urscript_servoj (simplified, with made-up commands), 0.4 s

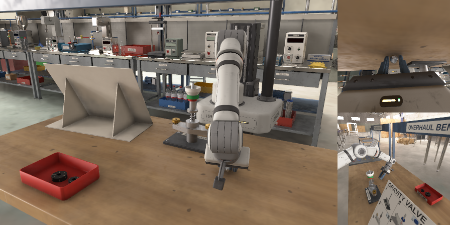R joints -19 65 58 4 101 4, 578 195 17, -68 -17 -71, 24 -97 0, 27. Torso joints 505. Base. Camera 1275 421 420, -81 -50 -31, -52 85 -1
servoj([-0.3340, 1.1420, 1.0114, 0.0651, 1.7685, 0.0756])
rq_move(193)
set_torso([0.505])
set_base([0.000, 0.000, 0.0000])

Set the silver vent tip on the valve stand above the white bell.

servoj([-0.3340, 1.1449, 1.0077, 0.0651, 1.7699, 0.0757])
rq_move(216)
set_base([0.000, 0.000, -0.0002])
